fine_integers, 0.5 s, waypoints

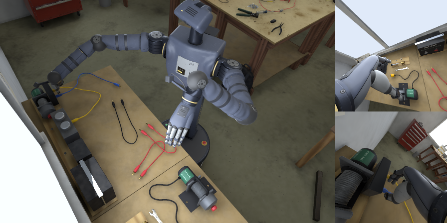R 478 -708 96, -1 0 -100, -50 -86 0, 33, tips 15 23 125, 23 70 126, 6 71 125, -10 40 66, -21 39 59. L 587 170 462, 0 0 -100, -100 0 0, 96, tips 15 12 123, 21 -106 124, 4 -106 125, -13 -107 122, -28 -104 102. Base. Camera 1071 362 1248, -55 -27 -79, -49 87 5
47776,-70847,9574,-30330,8169,99,3263,1496,2272,12486,2347,7008,12566,639,7061,12501,-962,4027,6628,-2095,3942,5940,58693,16994,46168,22217,-22206,2,9600,1502,1199,12308,2111,-10565,12424,401,-10618,12530,-1255,-10691,12154,-2815,-10436,10223,0,0,0

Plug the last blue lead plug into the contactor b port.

39320,-64865,13010,-31332,-401,-205,3294,1475,2220,12485,2298,7038,12569,636,7072,12500,-965,4036,6559,-2076,3942,5950,58670,17041,46113,22215,-22207,-2,9600,1501,1196,12309,2111,-10564,12424,401,-10617,12530,-1256,-10692,12153,-2815,-10435,10223,-9,0,-4
